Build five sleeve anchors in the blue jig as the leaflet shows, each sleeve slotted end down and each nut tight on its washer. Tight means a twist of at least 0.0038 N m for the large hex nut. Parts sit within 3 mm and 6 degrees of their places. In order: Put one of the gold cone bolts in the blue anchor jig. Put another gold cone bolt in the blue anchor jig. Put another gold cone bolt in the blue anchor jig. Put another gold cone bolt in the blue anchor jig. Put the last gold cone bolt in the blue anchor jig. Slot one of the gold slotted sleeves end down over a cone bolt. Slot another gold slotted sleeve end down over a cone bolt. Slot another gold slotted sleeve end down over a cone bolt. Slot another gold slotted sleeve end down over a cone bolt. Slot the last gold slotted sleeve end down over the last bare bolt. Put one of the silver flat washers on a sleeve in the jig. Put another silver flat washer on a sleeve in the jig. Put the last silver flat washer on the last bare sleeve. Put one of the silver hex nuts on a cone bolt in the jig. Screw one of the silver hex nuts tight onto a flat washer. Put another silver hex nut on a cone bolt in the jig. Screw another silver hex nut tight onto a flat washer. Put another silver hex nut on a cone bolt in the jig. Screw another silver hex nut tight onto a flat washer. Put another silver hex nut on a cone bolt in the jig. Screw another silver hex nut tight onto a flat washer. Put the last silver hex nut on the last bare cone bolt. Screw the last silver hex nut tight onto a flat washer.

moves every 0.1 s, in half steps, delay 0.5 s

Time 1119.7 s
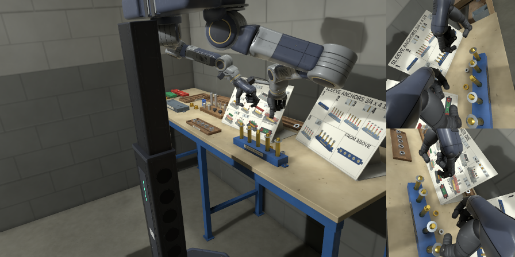C521 R576597527495600499528502596021t517522607i517572608m506544574r490540566l478540560e585532427 L557596566501600501414500551021t517478606i517428608m506456574r490460566l479461559e476528626

R528458446500512498500 L476450555499510502500
R528458444500510498500 L476452555498510500500i499499500
R528458444499510496500 L476458547500510500500e465492492
R526460443499512496500 L480466538500508502500
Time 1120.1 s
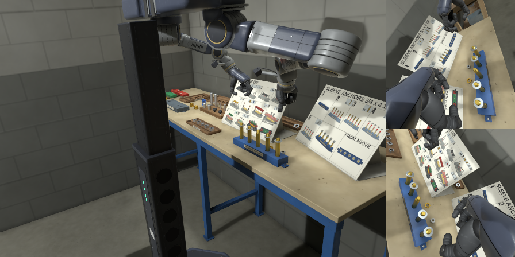C521 R582588514496600499536502593021t517522607i517573608m506544574r490540566l478540560e579523414 L552585578501600501418500557022t517479606i517428608m506456574r490460566l479461559e467512629

R521462450500510498500e456452471 L486476526
R519468459500508500500 L492486516500502500500
R516478470500506500500 L496492507500502500500
R508488482
